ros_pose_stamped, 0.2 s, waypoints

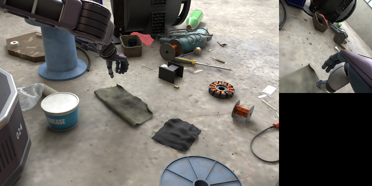R 396 -514 102, 2 -1 -100, 80 -60 2, 28, tips 12 19 105, 18 60 105, 3 60 105, -11 60 102, -23 62 92. Camera -585 -496 636, 84 -10 -54, -11 -99 2
pose: {position: {x: 0.3960, y: -0.5145, z: 0.1019}, orientation: {x: 0.893, y: 0.450, z: 0.004, w: 0.010}}
gripper: {position: 0.0282}
thumb: {thumb_x: 0.0122, thumb_y: 0.0190, thumb_z: 0.1045}
index: {index_x: 0.0181, index_y: 0.0597, index_z: 0.1052}
middle: {middle_x: 0.0033, middle_y: 0.0598, middle_z: 0.1053}
ring: {ring_x: -0.0107, ring_y: 0.0603, ring_z: 0.1022}
little: {little_x: -0.0230, little_y: 0.0616, little_z: 0.0921}

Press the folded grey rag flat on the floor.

pose: {position: {x: 0.3477, y: -0.5065, z: 0.1114}, orientation: {x: 0.921, y: 0.390, z: 0.001, w: 0.004}}
gripper: {position: 0.0329}
thumb: {thumb_x: 0.0122, thumb_y: 0.0160, thumb_z: 0.1045}
index: {index_x: 0.0181, index_y: 0.0627, index_z: 0.1052}
middle: {middle_x: 0.0033, middle_y: 0.0628, middle_z: 0.1053}
ring: {ring_x: -0.0107, ring_y: 0.0633, ring_z: 0.1022}
little: {little_x: -0.0231, little_y: 0.0646, little_z: 0.0921}
